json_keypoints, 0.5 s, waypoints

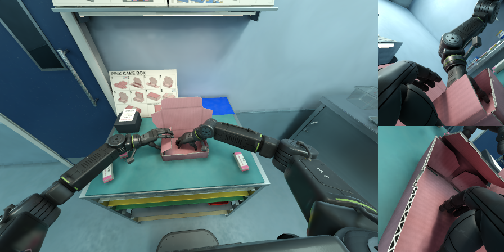R 515 -29 885, 8 1 -100, 26 97 3, 81, tips 13 -10 102, 17 82 106, 3 90 105, -10 90 102, -24 88 86. L 504 71 963, 17 -72 -67, -13 65 -74, 81, tips 13 13 102, 18 -88 105, 3 -89 105, -11 -89 103, -23 -87 86. Base. Head -5 46. Camera 130 -6 1453, 69 -6 -72, -9 -100 0
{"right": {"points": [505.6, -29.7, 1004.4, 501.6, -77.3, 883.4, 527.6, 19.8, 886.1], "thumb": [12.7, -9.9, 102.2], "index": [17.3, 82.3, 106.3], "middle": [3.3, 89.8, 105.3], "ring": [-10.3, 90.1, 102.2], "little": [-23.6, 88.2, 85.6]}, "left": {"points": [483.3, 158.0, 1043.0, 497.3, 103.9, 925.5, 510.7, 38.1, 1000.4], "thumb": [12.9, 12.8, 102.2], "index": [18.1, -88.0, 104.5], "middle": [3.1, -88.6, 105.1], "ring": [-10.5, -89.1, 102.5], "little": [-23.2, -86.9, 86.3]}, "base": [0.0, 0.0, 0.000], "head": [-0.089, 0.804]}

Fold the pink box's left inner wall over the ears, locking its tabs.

{"right": {"points": [505.9, -28.9, 992.4, 502.7, -72.2, 872.1, 525.4, 13.1, 873.2], "thumb": [12.5, -6.6, 103.5], "index": [19.0, 84.3, 105.5], "middle": [3.4, 88.4, 105.5], "ring": [-10.8, 89.3, 102.1], "little": [-23.6, 87.9, 86.1]}, "left": {"points": [484.6, 157.6, 1041.7, 498.4, 102.9, 924.4, 511.9, 37.5, 999.7], "thumb": [15.2, 8.3, 103.4], "index": [18.0, -88.1, 104.5], "middle": [3.1, -88.9, 105.1], "ring": [-10.5, -89.3, 102.5], "little": [-23.5, -87.9, 85.9]}, "head": [-0.092, 0.803]}
